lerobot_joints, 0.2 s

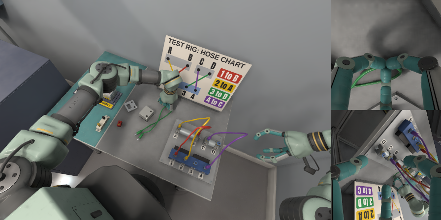R joints 94 19 -100 19 -106 137 8, 611 -240 209, -29 44 -85, -47 71 52, 65, tips 0 -41 147, 35 20 146, -34 20 146. L joints 80 29 -97 69 -120 90 15, 598 216 13, 0 0 -100, 100 2 0, 3, tips 0 9 134, 8 -5 135, -8 -5 135. Torso joints 383. Base. Camera 223 -6 765, 41 25 -88, 65 -76 9
{"right_j1.pos": 94.2, "right_j2.pos": 19.3, "right_j3.pos": -100.1, "right_j4.pos": 18.8, "right_j5.pos": -105.6, "right_j6.pos": 137.3, "right_j7.pos": 8.4, "right_grip.pos": 46, "right_thumb_x.pos": 0.0, "right_thumb_y.pos": -41.0, "right_thumb_z.pos": 147.0, "right_index_x.pos": 34.9, "right_index_y.pos": 20.4, "right_index_z.pos": 146.3, "right_middle_x.pos": -34.4, "right_middle_y.pos": 20.4, "right_middle_z.pos": 146.1, "left_j1.pos": 80.2, "left_j2.pos": 29.1, "left_j3.pos": -97.3, "left_j4.pos": 68.7, "left_j5.pos": -120.5, "left_j6.pos": 89.8, "left_j7.pos": 15.4, "left_grip.pos": 2, "left_thumb_x.pos": 0.0, "left_thumb_y.pos": 9.5, "left_thumb_z.pos": 134.3, "left_index_x.pos": 7.8, "left_index_y.pos": -4.5, "left_index_z.pos": 135.0, "left_middle_x.pos": -8.5, "left_middle_y.pos": -4.7, "left_middle_z.pos": 134.5, "t1.pos": 382.7, "forward.pos": 0.0, "left.pos": 0.0, "turn_left.pos": 0.0}

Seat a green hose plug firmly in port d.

{"right_j1.pos": 94.2, "right_j2.pos": 19.3, "right_j3.pos": -100.1, "right_j4.pos": 18.7, "right_j5.pos": -105.6, "right_j6.pos": 137.3, "right_j7.pos": 8.3, "right_grip.pos": 46, "right_thumb_x.pos": 0.0, "right_thumb_y.pos": -41.0, "right_thumb_z.pos": 147.0, "right_index_x.pos": 34.7, "right_index_y.pos": 19.8, "right_index_z.pos": 146.4, "right_middle_x.pos": -34.6, "right_middle_y.pos": 20.6, "right_middle_z.pos": 146.1, "left_j1.pos": 81.8, "left_j2.pos": 29.4, "left_j3.pos": -97.5, "left_j4.pos": 69.7, "left_j5.pos": -120.1, "left_j6.pos": 91.4, "left_j7.pos": 15.2, "left_grip.pos": 0, "left_thumb_x.pos": 0.0, "left_thumb_y.pos": 0.8, "left_thumb_z.pos": 128.4, "left_index_x.pos": -3.8, "left_index_y.pos": 2.1, "left_index_z.pos": 126.2, "left_middle_x.pos": 2.1, "left_middle_y.pos": 1.8, "left_middle_z.pos": 126.8, "t1.pos": 382.8, "forward.pos": -0.1, "left.pos": 0.0, "turn_left.pos": 0.0}
